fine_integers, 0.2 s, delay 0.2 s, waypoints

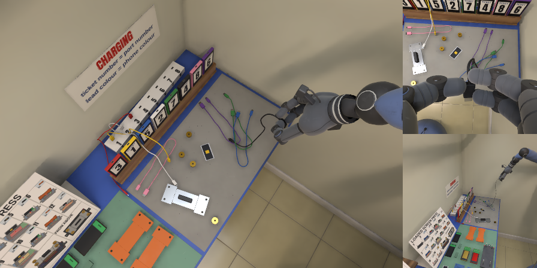R 158 -849 1233, 32 -33 -89, -73 -69 -1, 5, tips 0 -17 159, 15 7 161, -15 15 160. Base. Camera 427 -610 1880, -8 -35 -94, -98 19 1
15750,-84860,123323,26489,-11467,6557,480,0,-1654,15888,1517,670,16132,-1517,1481,16031,0,0,0

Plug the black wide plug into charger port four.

12866,-90907,123683,26254,-11435,6762,0,0,-902,15459,1517,-41,15686,-1517,891,15760,-4,-1,-1
